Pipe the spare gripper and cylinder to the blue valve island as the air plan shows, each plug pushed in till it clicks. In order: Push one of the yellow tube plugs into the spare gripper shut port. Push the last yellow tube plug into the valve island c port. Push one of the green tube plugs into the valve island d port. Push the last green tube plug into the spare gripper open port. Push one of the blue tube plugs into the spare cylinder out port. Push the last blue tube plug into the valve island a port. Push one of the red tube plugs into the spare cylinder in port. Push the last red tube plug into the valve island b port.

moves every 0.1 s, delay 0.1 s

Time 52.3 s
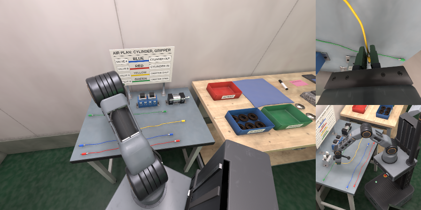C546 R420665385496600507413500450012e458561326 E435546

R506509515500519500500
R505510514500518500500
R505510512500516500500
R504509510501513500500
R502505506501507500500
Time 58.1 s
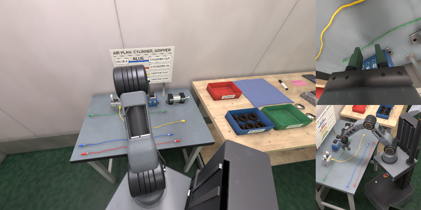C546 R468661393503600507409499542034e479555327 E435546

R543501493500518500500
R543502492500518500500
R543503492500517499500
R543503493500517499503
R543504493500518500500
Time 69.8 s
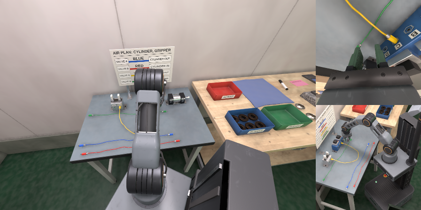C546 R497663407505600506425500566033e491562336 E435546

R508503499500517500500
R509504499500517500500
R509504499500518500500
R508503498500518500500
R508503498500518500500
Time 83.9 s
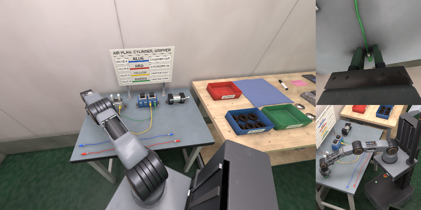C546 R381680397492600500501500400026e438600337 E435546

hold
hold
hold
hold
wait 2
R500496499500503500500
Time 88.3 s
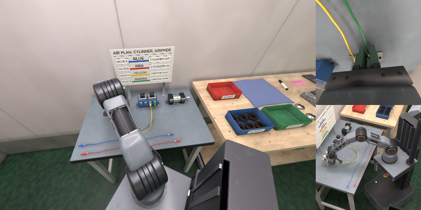C546 R417671400499600507401500486012e454574336 E435546

R499499509
R499499510
R499500512
hold
R500499508
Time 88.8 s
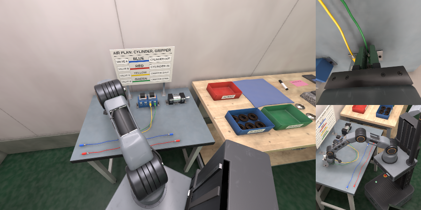C546 R416671402499600506401500486012e454576338 E435546

hold
hold
R500499506
R500499503
R501500501
R501500499
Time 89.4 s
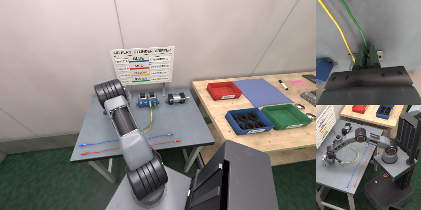C546 R416671402499600507401500486012e454576337 E435546

R501499498
hold
hold
R501499498500500500514
hold
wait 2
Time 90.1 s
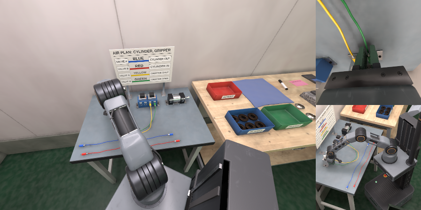C546 R416671401498600508401499485012e454575336 E435546

hold
hold
hold
hold
R501500500
hold
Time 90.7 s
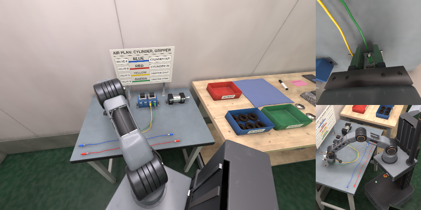C546 R416671401498600508401499485026e454575336 E435546

hold
hold
R500495499
R501488496500501500500
R508483492500504500500
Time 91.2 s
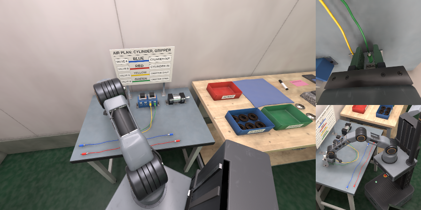C546 R417669400498600508401499486026e454574336 E435546

R517481488500507499503
R527486485500512499500
R534493483500516500500
R538497482500517500500
R539497482500518500500
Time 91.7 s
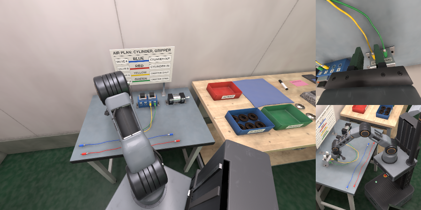C546 R430662393500600508400500506029e461563330 E435546

R538497482500518500500
R538497483499517500504
R538498483499517499500
R538499482500518499500
R538499482500518500500
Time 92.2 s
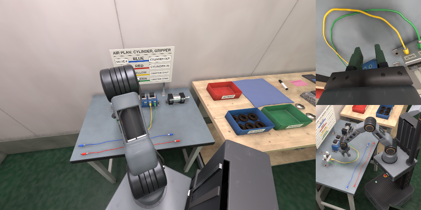C546 R451661384503600507408500539033e471554323 E435546

R538500482500517500500
R538501482500517499500
R538502482499518499503
R538502483499518500500
R537503483500517500504
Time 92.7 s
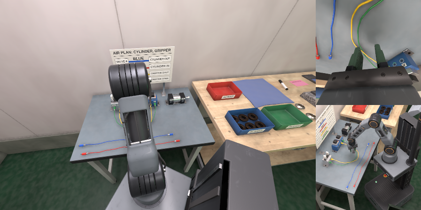C546 R472662374505600506426500567033e480548317 E435546

R537504482500517499500
R537504482500517499500
R537505483500518500500
R537505483500518500500
R537506482500517499500
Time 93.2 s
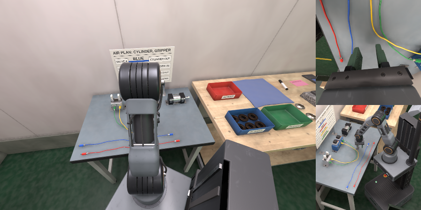C546 R493664364506600504452499588037e488546313 E435546

R537506482499517499503
R536505484500517500500
R533505485500515500500
R525504489500511499500
R515502493500507499500
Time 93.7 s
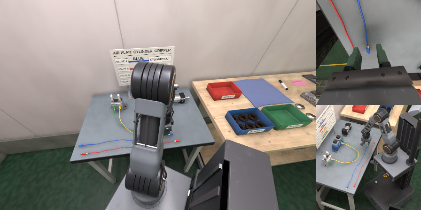C546 R512667356507600502481500598040e496545312 E435546

R507501497499504499500
hold
R500500500500500500500
hold
hold
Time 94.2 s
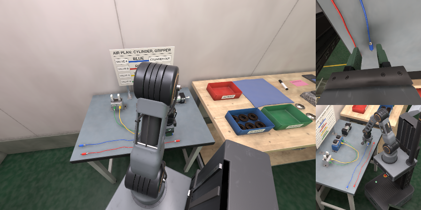C546 R515668354508600501486500599040e498545311 E435546

hold
R501505501500500500495
R502511502500500500487
R503518503
R503522504500501500486
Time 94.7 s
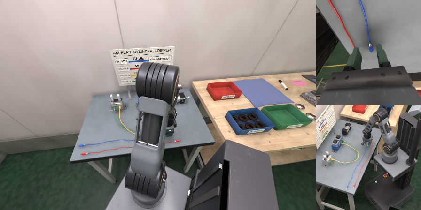C546 R515671355508600501486500599040e499547314 E435546

R502519503
R501515501
R500511500
R500509500
R500505500
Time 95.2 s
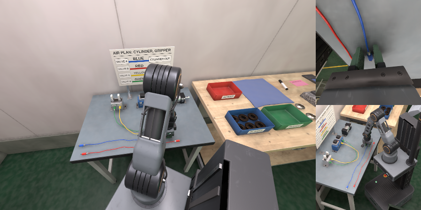C546 R516680356508600501487500599026e502552322 E435546

R500501500
R500501500
hold
hold
hold
R500500500500500500473
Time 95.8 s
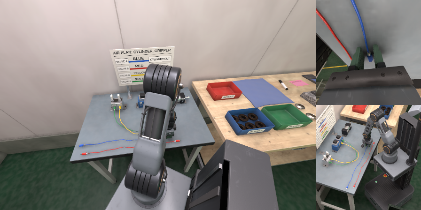C546 R516680356508600501487500599026e502552323 E435546

hold
hold
hold
hold
hold
hold
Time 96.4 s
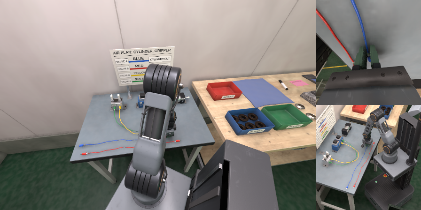C546 R516680356508600501487500599013e502552323 E435546

hold
R500494500500498500500
R500487501500495500500
R501480503500491500500
R501476507500486500500
R502479513500484500500
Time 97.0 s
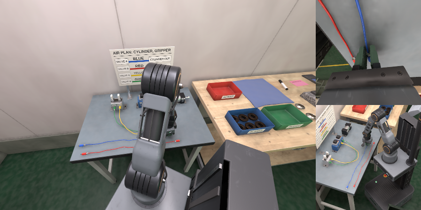C546 R516675356508600502479500598012e501550319 E435546

R503484517500483500500
R504490519500482500500
R503493520500482500500
R503495520500483500500
R504495521500483500500
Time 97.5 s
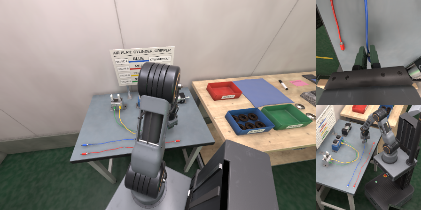C546 R518667365507600504449500586012e500548316 E435546

R504496521500482500500
R504496522500482500500
R503497523500483500500
R504498523501483500500
R504499523500482500500
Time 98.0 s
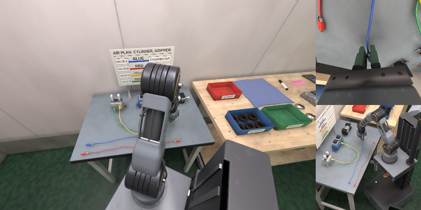C546 R520664377505600506423500564012e501551321 E435546

R504499524500482500500
R504499525500483500500
R504500526500483500500
R504501527501482500500
R504502526501482500500
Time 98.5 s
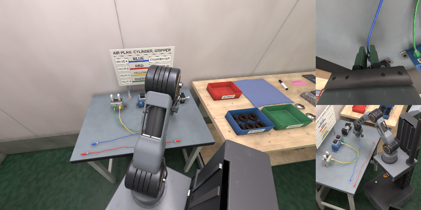C546 R522664390503600507407500535012e503556328 E435546

R504504525500482500500
R504506524500483500500
R503510523500483500500
R502513521501483500500
R501512517501486500500
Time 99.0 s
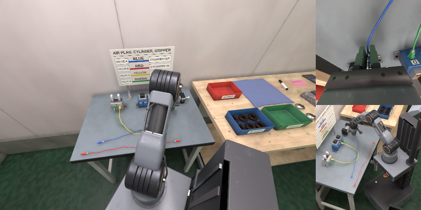C546 R524667404500600507400500502012e505565336 E435546

R501509513500490500500
R500504507500494500500
hold
hold
R500500499
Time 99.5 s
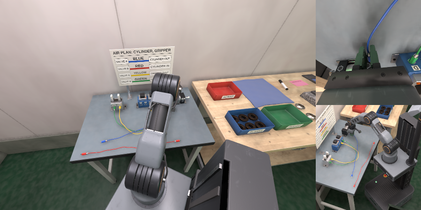C546 R524671410499600508401500485012e506570340 E435546

hold
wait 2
R504500504
R507500507
R507500509
R506500510
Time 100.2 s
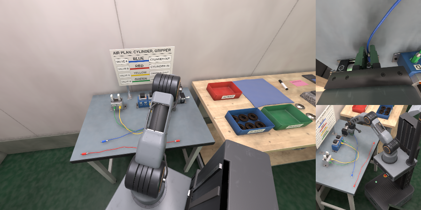C546 R525671411499600508401500486012e507571341 E435546

R503499510
R500500508
R499499508
R499500507
R500500508
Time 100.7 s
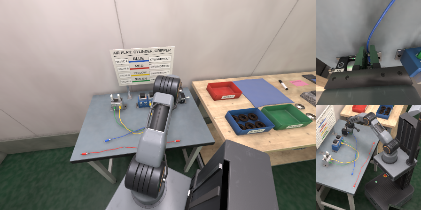C546 R527671416499600507401500486012e507575344 E435546

R499500510
R499499511
R499499511
R500499509
hold
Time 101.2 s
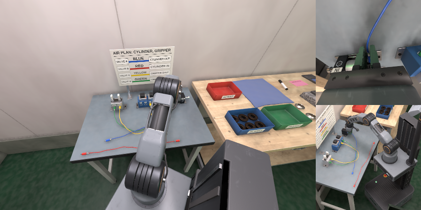C546 R526671418499600506401500486012e507577345 E435546

hold
R500500506
R501500503
R501500501
R501500498
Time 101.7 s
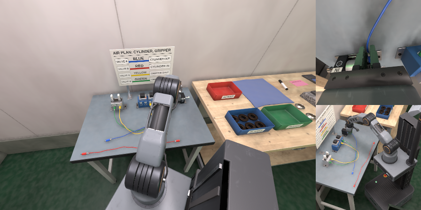C546 R526671417499600507401500485012e507577345 E435546

hold
hold
R501500498500500500514
hold
hold
hold
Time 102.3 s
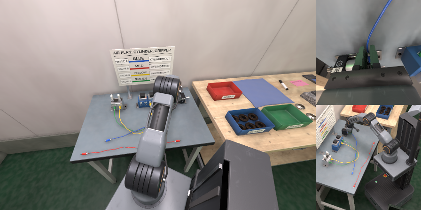C546 R527671417499600508401500485013e507576344 E435546

hold
hold
hold
hold
R499493498
R498487495
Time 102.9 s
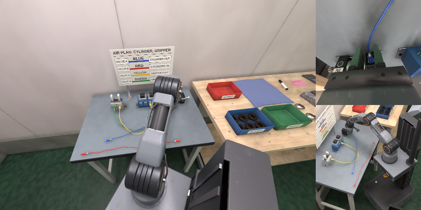C546 R527671416499600508401500486026e507576344 E435546

R491482489500496500500
R482482483500491500503
R470487477500486500500
R463493474499482500504
R460496474499481500500
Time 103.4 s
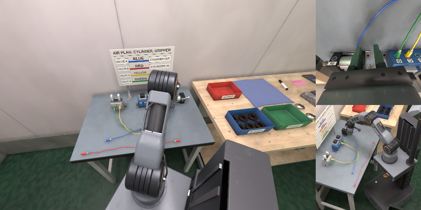C546 R517663408498600508405501470030e503565337 E435546

R460497473500481501500
R460497473500481501500
R460497473499481500503
R460497473499481500500
R459498473500481501500
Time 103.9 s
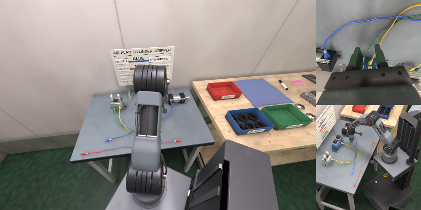C546 R495661393496600506422500438033e493555328 E435546

R460499473500481501500
R460500473499481500500
R460501473499482500500
R460501474500481501503
R460502474500481501500
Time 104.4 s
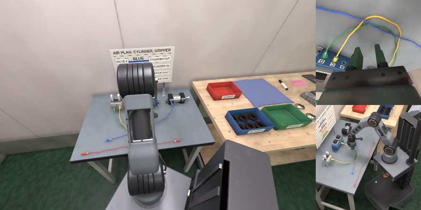C546 R473661378494600504448500415033e484549320 E435546

R460503474500481500504
R460504474500481500500
R460504474499481501500
R461505474499481501500
R460505474500482500500
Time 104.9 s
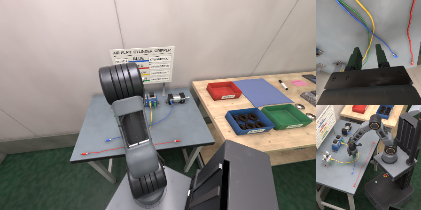C546 R451663364492600501482500402037e476547314 E435546

R460506473500482500500
R460506474500481501503
R462506475499482501500
R464505477499483501500
R473504483500487500500
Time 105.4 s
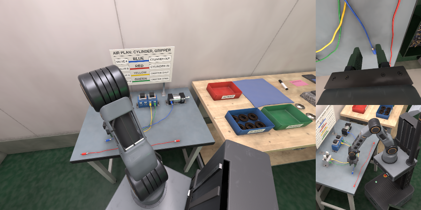C546 R429666349493600499517500401037e466548310 E435546

R483502490500492500500
R492501496
hold
R500500500
hold
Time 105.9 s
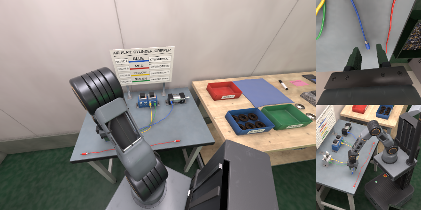C546 R423667345493600498527500404040e461549309 E435546

hold
R500505501500499500495
R499511502500498500487
R499518504500496500500
R499522505500496500490
R500520503500497500500
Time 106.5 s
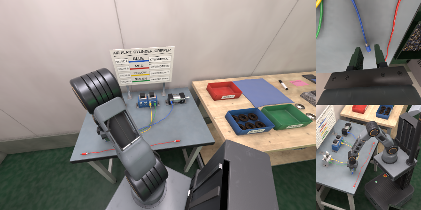C546 R423672346493600498530500405028e459552312 E435546

R500515501
R500511501
R500509500
R500505500
hold
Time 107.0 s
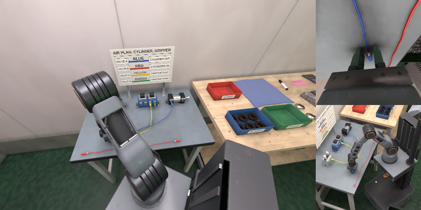C546 R423680347493600497533500405026e455557317 E435546

hold
R500501500500500500474
hold
hold
hold
hold
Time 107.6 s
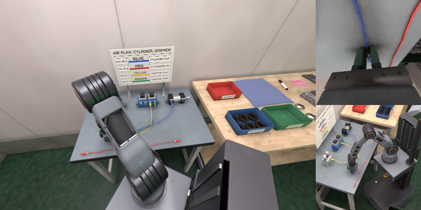C546 R422680347493600498533500405013e454557317 E435546

R500501499
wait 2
R500495499500502500500
R500487500500505500500
R502478504500509501500
R506474508500514500500
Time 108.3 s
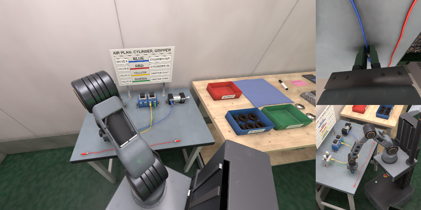C546 R423678347493600498529500404012e456555316 E435546

R509478512500517500500
R512485515500518500500
R514491517500518500500
R515493518500518500500
R515495519500518500500
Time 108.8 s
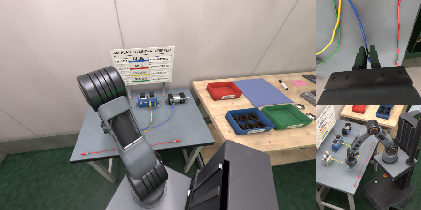C546 R428667354492600500499500400012e463550313 E435546

R515495520500518499500
R515496520500518499500
R516496519500518500500
R517496520500519500500
R517497520500519500500
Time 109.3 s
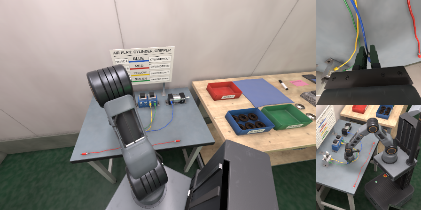C546 R437665364492600502465500406012e468550316 E435546

R516498521500518499500
R516498521500518499500
R517499521500518500500
R518499522501518500500
R518500523501518500500
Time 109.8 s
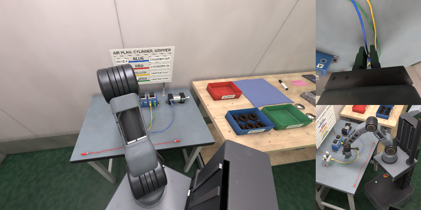C546 R446664376494600504435499424012e471552320 E435546

R518501522500518500500
R519501522500518499500
R519501523500518499500
R518502523500518500500
R517505522500518500500
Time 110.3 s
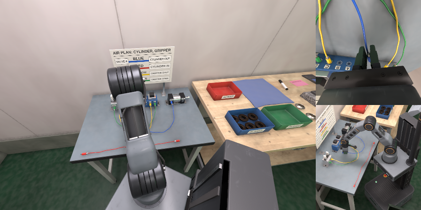C546 R456664388496600506413500451012e475555327 E435546

R514510522501518500500
R512513521501518500500
R509513516500514500500
R506510511500510499500
R503505506500506499500
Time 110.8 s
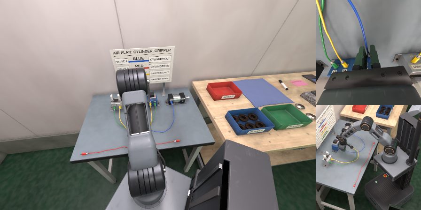C546 R463669399498600507402499481012e477562335 E435546

hold
R500500500
hold
hold
R504500504
R508501509
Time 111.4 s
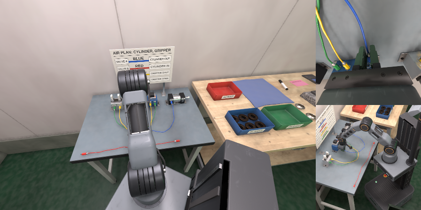C546 R464671401499600507401500486012e477563336 E435546

R507501511
R503500511
R501500510
R500500509
R499499508501500500500
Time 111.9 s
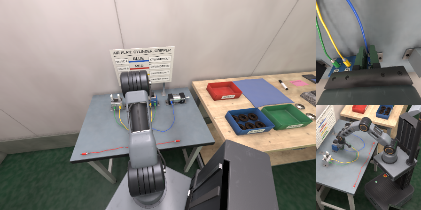C546 R467671406499600507401500486012e478566339 E435546

R499499510
R499499511
R499499512
R499499510
hold
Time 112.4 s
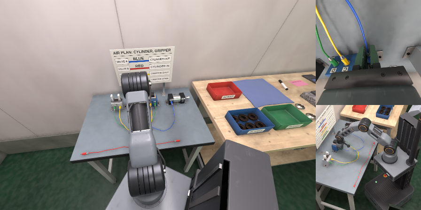C546 R466671409499600505401500486012e478568341 E435546

hold
R500499506
R500499503
R501499500
R501499498
R501499498
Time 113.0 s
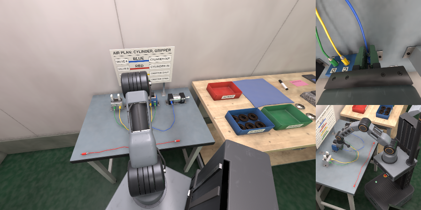C546 R466671408499600507401500486012e478568340 E435546

hold
hold
R501499498500500500514
hold
hold
hold
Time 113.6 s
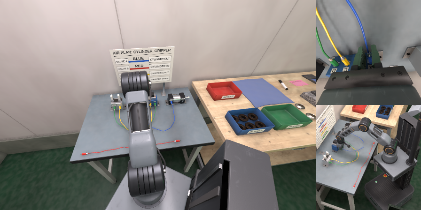C546 R467671408499600507401500485022e478567340 E435546

hold
hold
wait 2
R500494498
R502487495500501500500
R507482488500505500500
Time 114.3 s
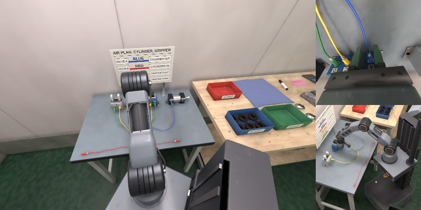C546 R467670408499600507401500486026e478566339 E435546

R513481482500510500503
R519487477500515500500
R522494475500517500504
R524497474500518500500
R524496473500519500500
